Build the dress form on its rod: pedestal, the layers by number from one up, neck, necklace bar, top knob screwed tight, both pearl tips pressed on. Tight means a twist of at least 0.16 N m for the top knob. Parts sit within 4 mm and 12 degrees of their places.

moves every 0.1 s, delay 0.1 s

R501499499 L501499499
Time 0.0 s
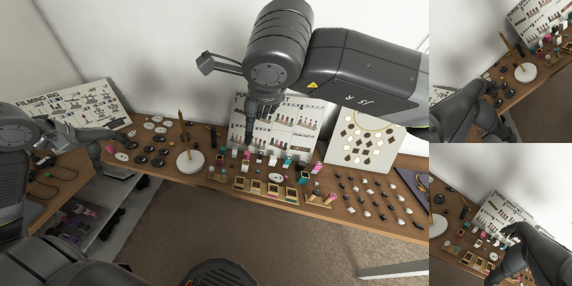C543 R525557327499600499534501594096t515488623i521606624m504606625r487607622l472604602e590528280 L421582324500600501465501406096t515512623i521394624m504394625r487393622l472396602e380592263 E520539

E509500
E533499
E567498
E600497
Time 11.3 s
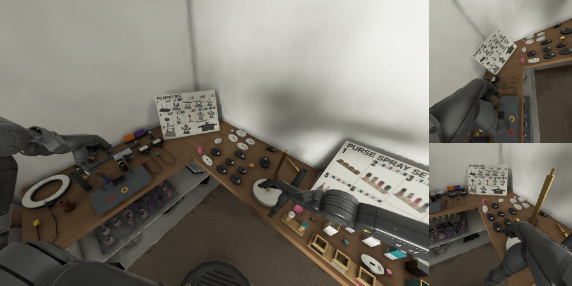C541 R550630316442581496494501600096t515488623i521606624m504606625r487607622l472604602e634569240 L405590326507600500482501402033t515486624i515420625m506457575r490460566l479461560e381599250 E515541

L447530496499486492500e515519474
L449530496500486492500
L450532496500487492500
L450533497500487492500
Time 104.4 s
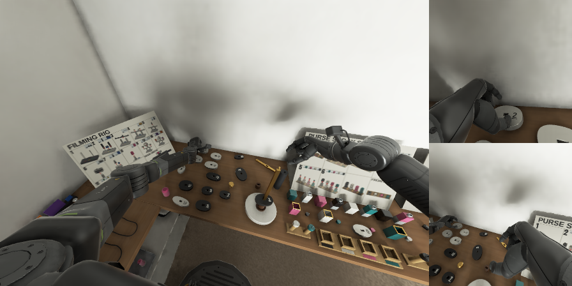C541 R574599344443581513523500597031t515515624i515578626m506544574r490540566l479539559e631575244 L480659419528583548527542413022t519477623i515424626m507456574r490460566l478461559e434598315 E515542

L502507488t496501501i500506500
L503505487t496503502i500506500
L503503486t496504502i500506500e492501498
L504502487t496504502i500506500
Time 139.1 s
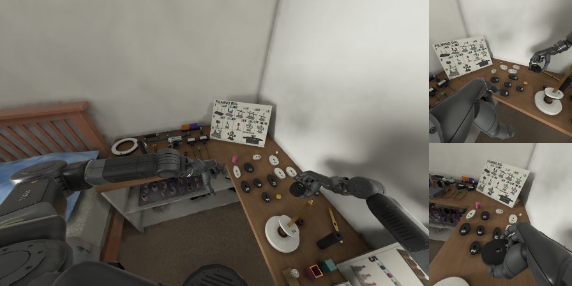C541 R593638336456590499499501600041t515508625i515585625m506544565r490541558l479540552e625595234 L505618327548584474451501413054t515500624i515407625m506456574r490459566l479461560e393579303 E515542

R490480497
Rm500501499r499501499l500501499
R499497499
hold
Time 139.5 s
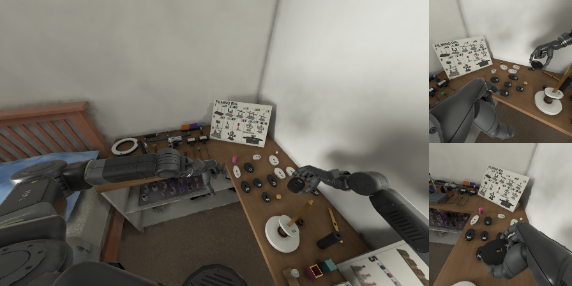C541 R590632336455589499499501600042t515508625i515585625m506544563r490542556l478541551e626594234 L505618327548584474451501413054t515500624i515407625m506456574r490459566l479461560e393579303 E515542

Rr500502499
hold
B501502496
B501505489
B502508480
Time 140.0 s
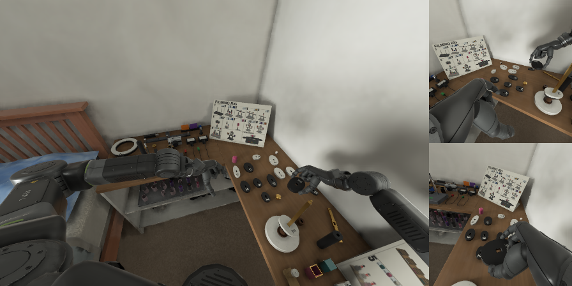C540 R590632336455589499499501600042t515508625i515585625m506545563r490543555l478542550e625594234 L505618327548584474451501413054t515500624i515407625m506456574r490459566l479461560e393579303 E515542

B504511472
B505515464
B506519457
B507521450
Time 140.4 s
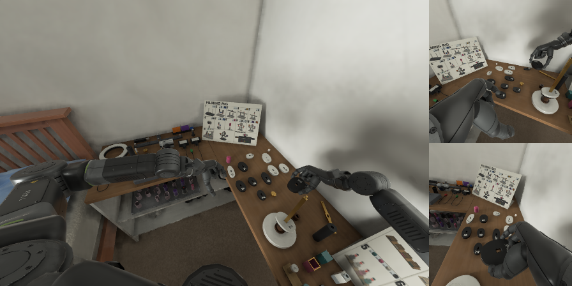C540 R590632336455589499499501600042t515508625i515585625m506545563r490543555l478542550e626594236 L505618328548584474451502413054t515500624i515407625m506456574r490459566l479461560e393579301 E515542

B509524443
B509526437
B510529431
B511530427
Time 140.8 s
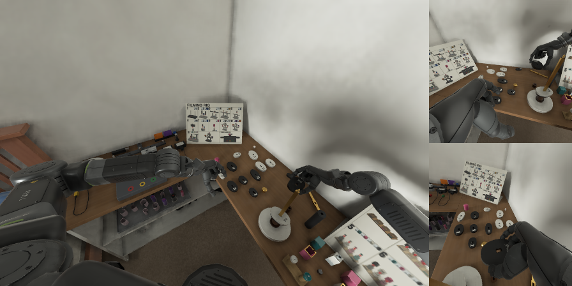C540 R590632336455589499499501600042t515508625i515585625m506545563r490543555l478542550e626594234 L505618327548584474451501413054t515500624i515407625m506456574r490459566l479461560e393579303 E515542

B512532423
B513534419
B513535416
B513535415
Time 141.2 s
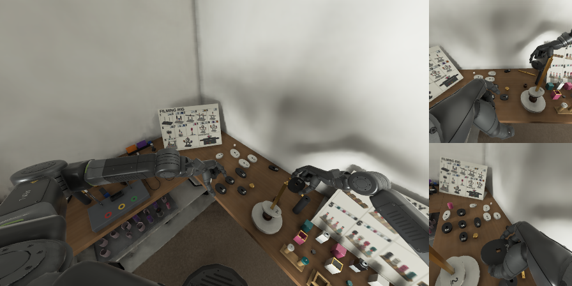C540 R590632336455589499499501600042t515508625i515585625m506545563r490543555l478542550e626594234 L505618328548584474451502413054t515500624i515407625m506456574r490459566l479461560e393579303 E515542

B513535414
B514535414
B513535415
Rt499521498 B513535416
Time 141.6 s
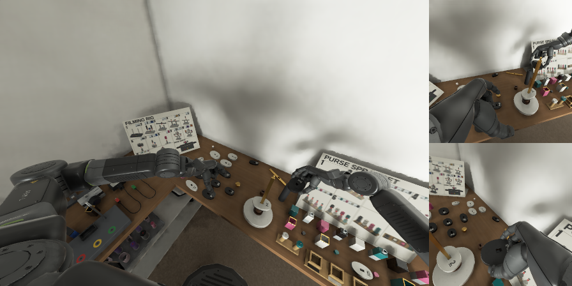C540 R590632336455589499499501600042t515508625i515585625m506545563r490543555l478542550e626594234 L505618328548584474451502413054t515500624i515407625m506456574r490459566l479461560e393579303 E515542

B512534419
B512533421
B512531426
B511529431
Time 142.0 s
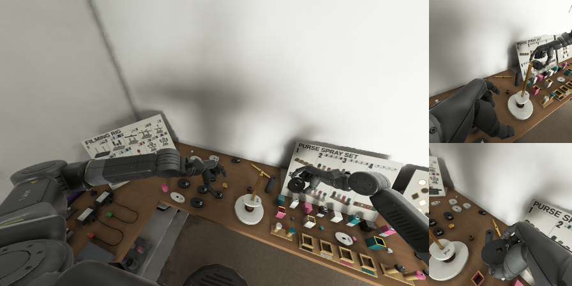C540 R590632336455589499499501600042t514508624i515585625m506545563r490543555l478542550e628594237 L505618327548584474451502413054t515500624i515407625m506456574r490459566l479461560e393579300 E515542

Rt502521498 B510527436
B508524440
B507522447
B506519455
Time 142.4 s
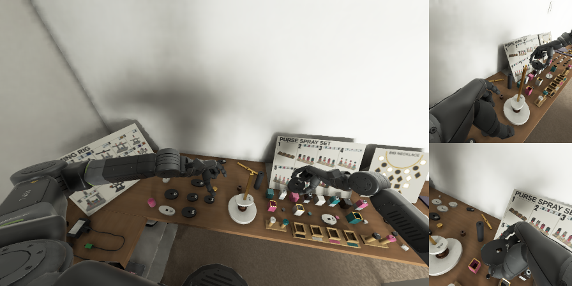C541 R590632335455589499499501600042t515508625i515585625m506545563r490543555l478542550e627594235 L505618327548584474451501413054t515500624i515407625m506456574r490459566l479461560e393579301 E515541

B506516463
B505512469
B503509477
B501506486
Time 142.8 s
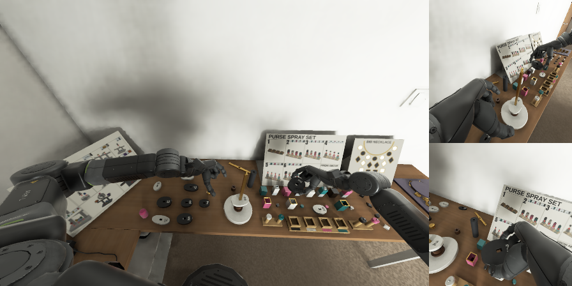C541 R590632335455589499499501600042t515508625i515585625m506545563r490543555l478542550e626594234 L505618327548584474451501413054t515500624i515407625m506456574r490459566l479461560e394579303 E515541

hold
hold
hold
hold
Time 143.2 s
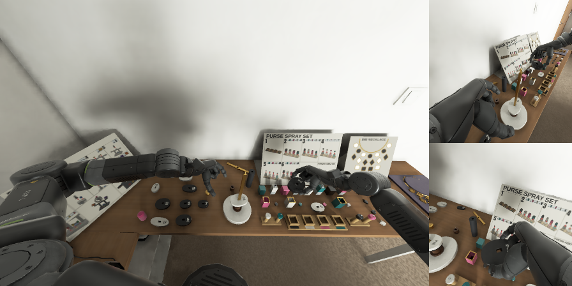C540 R590632336455589499499501600042t515508625i515585625m506545563r490543555l478542550e626594234 L505618327548584474451502413054t515500624i515407625m506456574r490459566l479461560e393579303 E515542

hold
hold
hold
hold
R490491497500504500500
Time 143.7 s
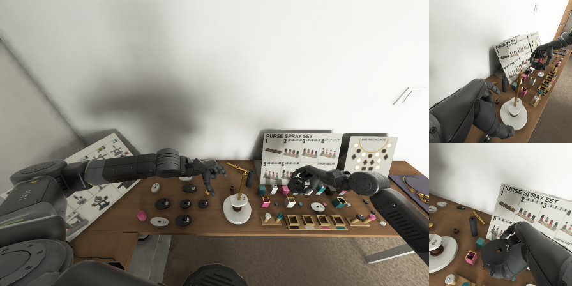C541 R590632335455589499499501600042t515508625i515585625m506545563r490543555l478542550e626594234 L505618327548584474451501413054t515500624i515407625m506456574r490459566l479461560e393579303 E515542

R478482494500507500500
R465473492500511500500
R459468491500514500500
R456464491500515500500
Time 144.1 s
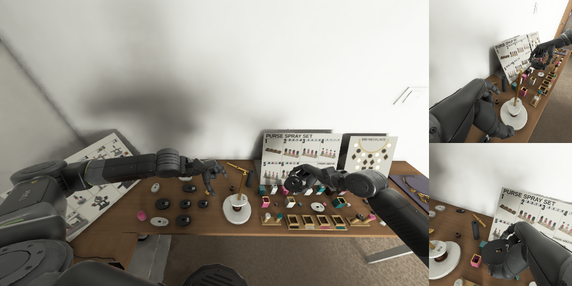C541 R580625334455589504510501599042t515508625i515585625m506545563r490543555l478542550e626593234 L505618327548584474451501413054t515500624i515407625m506456574r490459566l479461560e393579303 E515542

R456464491500515500500
R457464491500515500500
R456464491500516500500
R458465491500515500500
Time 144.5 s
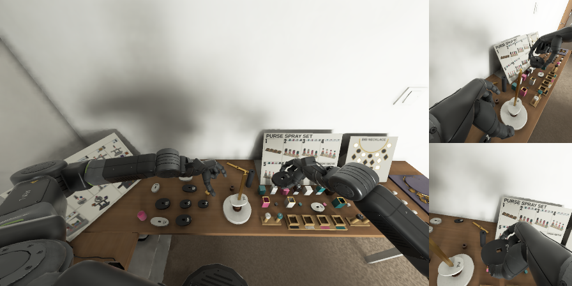C540 R564611331457589513531500595042t515508625i515585625m506545563r490543555l478542550e621597244 L505618327548584474451501413054t515500624i515407625m506456574r490459566l479461560e393579303 E515542

R459467491500514500500
R467473492500511500500
R476481493499508500500
R487490495499504500500
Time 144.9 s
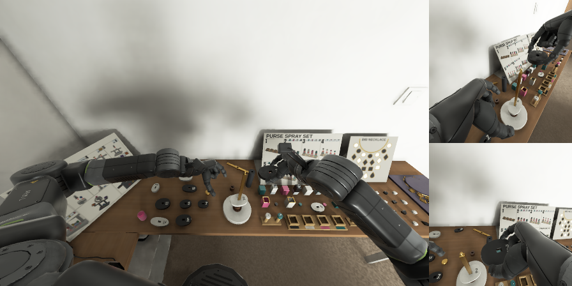C541 R549599328460589521548500588042t515508625i515585625m506545563r490543555l478542550e612598259 L505618327548584474451501413054t515500624i515407625m506456574r490459566l479461560e394579303 E515542

hold
hold
hold
hold
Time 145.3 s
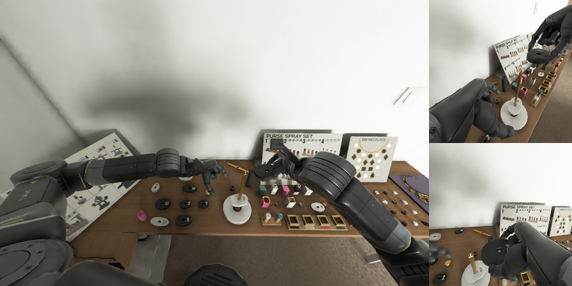C541 R547597327461589522550501587042t515508625i515585625m506545563r490543555l478542550e610598261 L505618327548584474451502413054t515500624i515407625m506456574r490459566l479461560e393579303 E515542

hold
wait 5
Rt502521498
hold
R501500499
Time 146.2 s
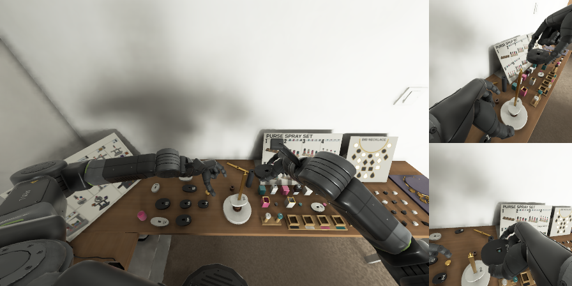C541 R547598327461589522549501587042t515508625i515585625m506545563r490543555l478542550e610598261 L505618327548584474451501413054t515500624i515407625m506456574r490459566l479461560e393579303 E515542

hold
hold
hold
R487499501
R473500503
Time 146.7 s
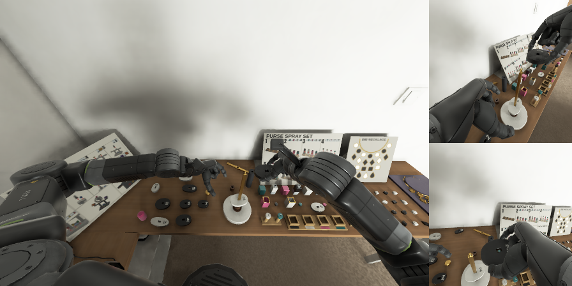C541 R547598327461589522550501587042t516508625i515585625m506545563r490543555l478542550e609599262 L505618327548584474451501413054t515500624i515407625m506456574r490459566l479461560e393579303 E515542

R462500504
R462500505500500500500
R469501504
R480503502
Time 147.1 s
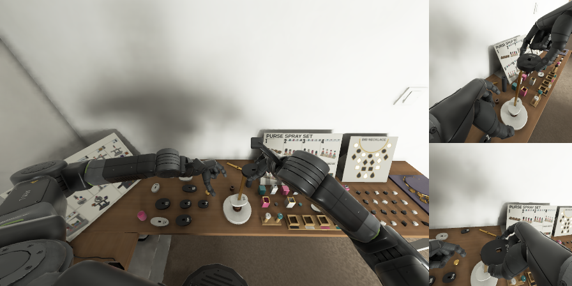C541 R533598329461590521549501587042t516508625i515585625m506545563r490543555l478542550e598600271 L505618327548584474451501413054t515500624i515407625m506456574r490459566l479461560e394579303 E515542

R492506500
R499508499e502502497
R501508498
R500506498
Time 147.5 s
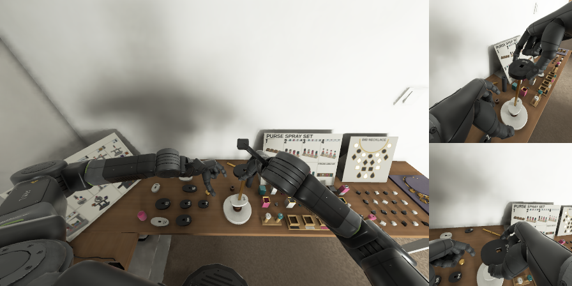C541 R530601330461589521550501587042t516508625i515585625m506545563r490543555l478542550e597601271 L505618327548584474451501413054t515500624i515407625m506456574r490459566l479461560e394579303 E515542

R500504499
R501501499
hold
hold
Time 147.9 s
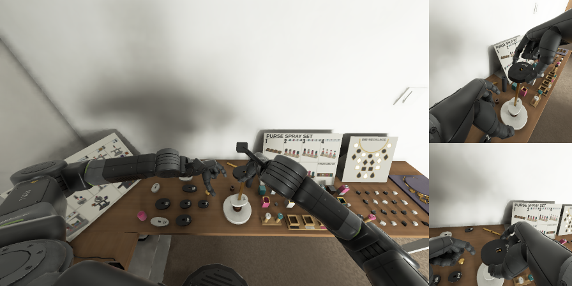C541 R529603330461589521549501587042t516508625i515585625m506545563r490543555l478542550e597602271 L505618327548584474451501413054t515500624i515407625m506456574r490459566l479461560e394579303 E515542

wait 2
R502499498
R503500498
hold
R501501498
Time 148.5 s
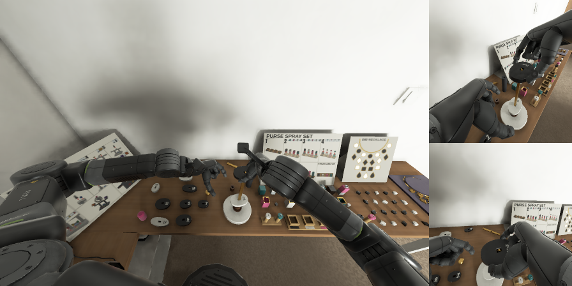C541 R530603330461589521550501587042t516508625i515585625m506545563r490543555l478542550e598602270 L505618327548584474451501413054t515500624i515407625m506456574r490459566l479461560e394579303 E515542

R500502498
R500504499
R501506499
R501511499t499521498
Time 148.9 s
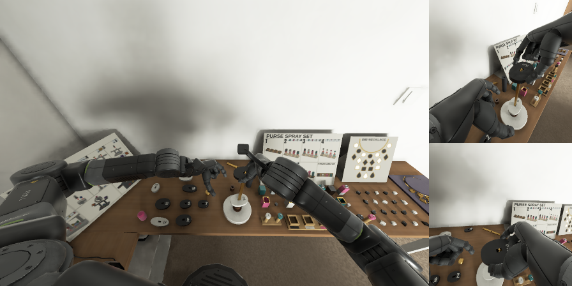C541 R530605330461589521549501587041t516509625i515585625m506545563r490543555l478542550e598603269 L505618327548584474451502413054t515500624i515407625m506456574r490459566l479461560e394579303 E515542

R501521499
R500533499
R500546499e505516476
R500554499e505517473
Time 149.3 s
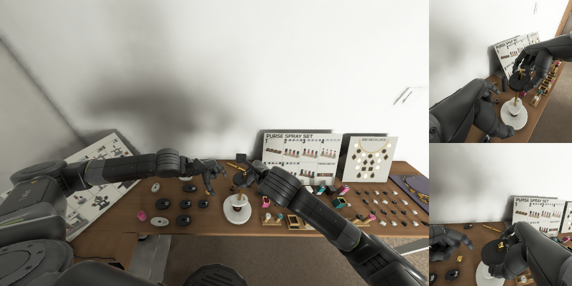C541 R530617330461590521549501587041t514509625i515585625m506545563r490543555l478542550e599608263 L505618327548584474451502413054t515500624i515407625m506456574r490459566l479461560e394579303 E515542

R500558498e504517472
R500558498e502516474
R500556498e499514477
R500550499e497512481
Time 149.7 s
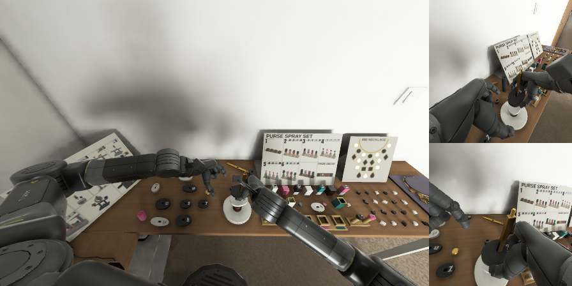C541 R530643330461590521549501587041t514509625i515585625m506545563r490543555l478542550e599614253 L505618327548584474451501413054t515500624i515407625m506456574r490459566l479461560e393579303 E515542

R501538499e497509487
R501523499t502521498
R501511499
hold
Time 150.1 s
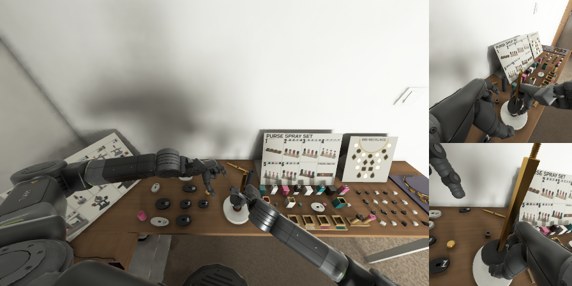C540 R530651330461589522549501587041t515509625i515585625m506545563r490543555l478542550e599616249 L505618327548584474451502413054t515500624i515407625m506456574r490459566l479461560e394579303 E515542

hold
hold
Rt500516499i501484499 L491505507500499500500t500498500i500503500
R501501499t500505500i501495500 L481512514500498500500t500496500i500506500
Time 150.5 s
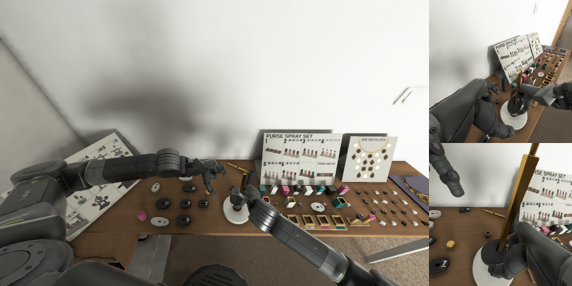C540 R530652330460589522549501587041t516509625i515585625m506545563r490543555l478542550e599616249 L504618328548584474451502413053t515500624i515407625m506456574r490459566l479461560e393578303 E515542

Rt500499500i500501500 L470519520500497500500t500496500
R502499498i500501500 L464522524500496500500t500496500i500505500
R508491495t500498500i500502500 L459523527500496501500t500496500
R518482490500499500500t500498500i500502500 L459523528500496501500t500499500
